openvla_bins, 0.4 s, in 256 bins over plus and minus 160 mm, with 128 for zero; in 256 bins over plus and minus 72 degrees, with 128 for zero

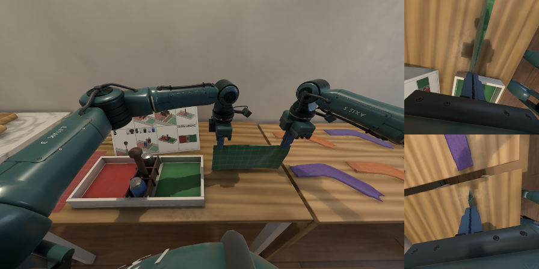R 319 39 518, 0 79 62, 1 62 -79, 2. L 68 44 515, 0 79 61, 2 61 -79, 2. Base. Camera 501, 0 -79 -61

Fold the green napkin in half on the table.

128 152 123 138 128 128 0 128 151 122 139 128 129 0 128 128 128
